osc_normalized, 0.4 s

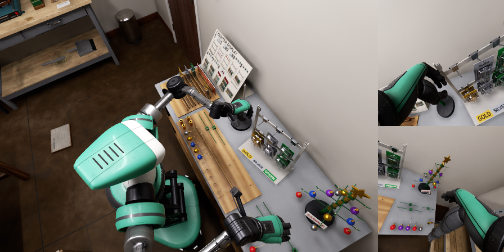R 506 -309 433, 0 0 -100, 100 0 0, 96, tips 15 -12 123, 21 106 124, 4 106 125, -13 107 122, -28 104 102. L 583 197 307, 30 -1 -96, -85 -46 -26, 10, tips 14 -29 124, 24 -54 125, 6 -54 125, -10 -43 56, -22 -42 51. Base. Camera 354 -393 1301, -5 51 -86, 98 -12 -13

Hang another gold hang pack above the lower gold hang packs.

[0.000, 0.000, 0.000, 0.000, 0.000, 0.000, -1.00, 0.000, 0.000, 0.000, 0.000, 0.000, 0.000, 0.000, 0.000, 0.000, 0.000, 0.000, 0.000, 0.000, 0.000, 0.000, -0.304, 0.492, -0.121, -0.005, 0.021, -0.033, 0.78, 0.000, 0.000, 0.000, 0.000, 0.000, 0.000, 0.000, 0.000, 0.000, 0.000, 0.000, 0.000, 0.000, 0.000, 0.000, 0.000, 0.000, 0.000]
